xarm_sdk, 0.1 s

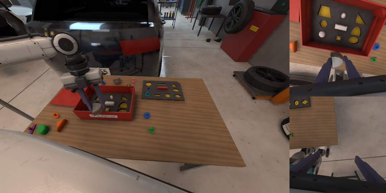R 336 -380 333, 0 0 -100, 0 -100 0, 128. L 331 312 147, -19 -14 -97, 57 -82 0, 43. Base. Head 17 49. Camera 145 23 521, 62 19 -76, 30 -96 0
right.set_servo_cartesian([336.4, -380.1, 333.3, 180.0, 0.0, 0.0])
right.set_gripper_position(850)
left.set_servo_cartesian([331.3, 311.8, 146.5, 179.9, 13.6, 35.0])
left.set_gripper_position(288)
base.move(0.0, 0.0, 0.0)
head.move(17.2, 49.3)

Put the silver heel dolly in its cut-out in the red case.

right.set_servo_cartesian([336.1, -380.4, 333.1, 180.0, 0.0, 0.0])
left.set_servo_cartesian([353.8, 302.0, 146.2, 180.0, 13.6, 44.3])
left.set_gripper_position(223)
head.move(17.1, 49.3)
